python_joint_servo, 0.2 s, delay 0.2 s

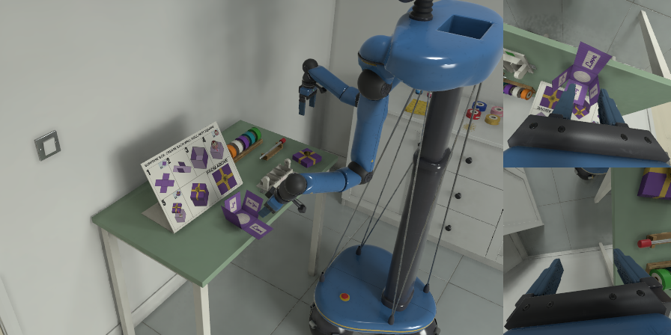R joints 7 24 85 0 -110 -7, 571 -276 142, 0 0 -100, 0 100 0, 94. L joints 68 -5 114 34 -98 -56, 326 488 129, 57 -9 -82, -2 99 -12, 43. Torso joints 743. Base. Camera -446 1758 1356, 45 -68 -57, -83 -56 1
right.servo_j([0.123, 0.426, 1.491, 0.000, -1.918, -0.122])
right.gripper.move(0.094)
left.servo_j([1.183, -0.092, 1.997, 0.599, -1.714, -0.976])
left.gripper.move(0.043)
torso.move(0.743)
base.move(0.000, 0.000, 0.000)

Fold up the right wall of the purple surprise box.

left.servo_j([1.274, -0.092, 1.943, 0.702, -1.697, -0.804])
left.gripper.move(0.040)
